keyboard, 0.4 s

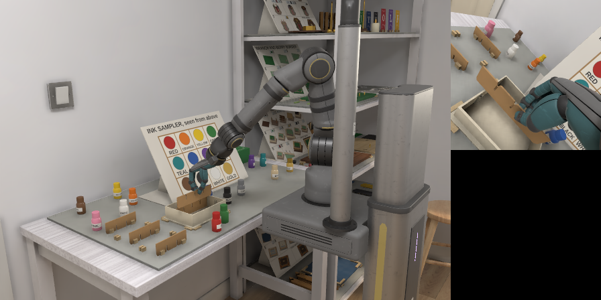R -93 458 1268, -5 100 -6, -84 -1 55, 0, tips 15 35 103, 18 46 103, 4 45 101. Base. Camera 559, -1 25 97, 100 2 0

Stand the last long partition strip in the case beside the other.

> d4 f12 w6
